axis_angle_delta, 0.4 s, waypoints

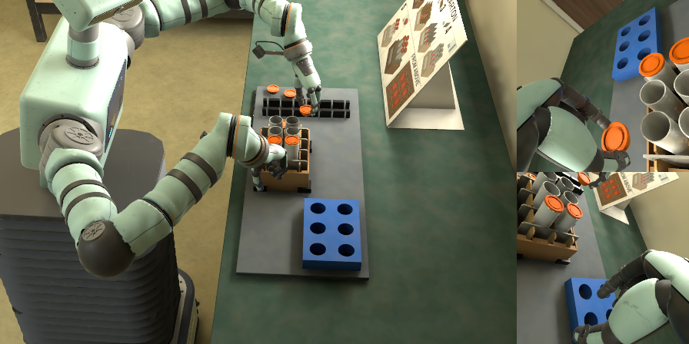R 482 -214 174, 0 0 -100, 71 70 0, 23, tips 13 15 105, 12 64 105, 5 37 62. L 553 54 151, 3 -2 -100, -61 79 -3, 17, tips 13 -18 104, 13 -58 105, 5 -37 55. Base. Camera 545 -1227 1146, -6 73 -68, 100 7 -2

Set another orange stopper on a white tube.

right position: 0.0 0.0 0.1; gripper: 2.3; thumb: -0.1 0.0 0.0; index: 0.0 0.0 0.0; middle: 0.0 0.0 0.0
left position: -3.3 -1.6 0.0; rotation: -0.02 0.07 1.00 7.4; gripper: 0.2; thumb: 0.0 -0.8 -0.1; index: 0.1 0.7 -0.2; middle: 0.0 -0.1 -0.1
base: 0.0 -0.1 0.0
